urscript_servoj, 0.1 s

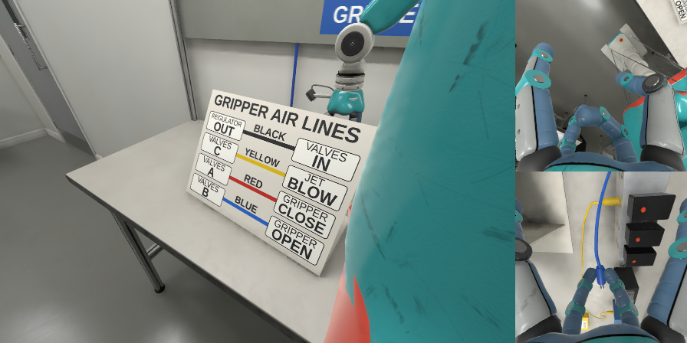R joints 24 109 -74 108 99 -43 141, 207 -599 166, -9 0 -100, -73 -68 6, 95, tips 0 -95 109, 95 0 109, 0 13 124, -17 0 128. L joints 113 32 -58 73 -69 115 -16, 415 47 604, 0 0 -100, 0 -100 0, 50, tips 0 32 123, 73 0 123, 0 -32 123, 17 0 79. Torso joints 661. Base. Head -57 35. Camera 123 -74 412, 44 -69 -58, -84 -54 0
servoj([0.4165, 1.9091, -1.2854, 1.8888, 1.7265, -0.7570, 2.4580]) # right
rq_move(63) # right
set_thumb([0.000, -0.095, 0.109]) # right
set_index([0.095, 0.000, 0.109]) # right
set_middle([0.000, 0.013, 0.124]) # right
set_ring([-0.017, 0.000, 0.128]) # right
servoj([1.9664, 0.5540, -1.0118, 1.2767, -1.2048, 1.9995, -0.2816]) # left
rq_move(154) # left
set_thumb([0.000, 0.032, 0.123]) # left
set_index([0.073, 0.000, 0.123]) # left
set_middle([0.000, -0.032, 0.123]) # left
set_ring([0.017, 0.000, 0.079]) # left
set_torso([0.661])
set_base([0.000, 0.000, 0.0000])
set_head([-0.9988, 0.6179])

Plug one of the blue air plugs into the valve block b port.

servoj([0.4031, 1.9167, -1.2905, 1.8988, 1.7139, -0.7324, 2.3275]) # right
rq_move(70) # right
set_thumb([0.000, -0.095, 0.108]) # right
set_index([0.095, 0.000, 0.110]) # right
set_middle([0.000, 0.010, 0.122]) # right
set_ring([-0.010, 0.000, 0.125]) # right
rq_move(155) # left
set_middle([0.000, -0.031, 0.123]) # left
